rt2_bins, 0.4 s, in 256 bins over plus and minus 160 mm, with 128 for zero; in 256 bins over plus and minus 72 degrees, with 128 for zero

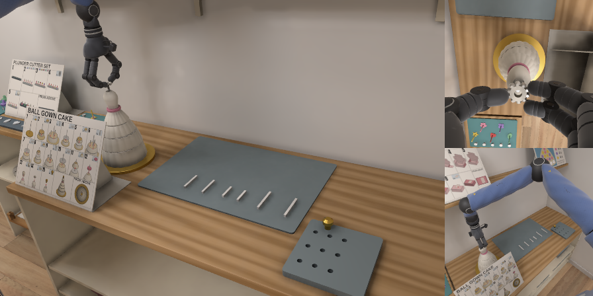R 795 15 319, 1 1 -100, -100 1 -1, 22, tips 0 -25 159, 15 21 160, -15 18 160. Base. Camera -150 -1113 788, 72 49 -49, 52 -85 -10

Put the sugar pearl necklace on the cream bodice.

0 128 129 122 128 128 128 242 128 128 128 128 128 128 128 128 128 128 128 128
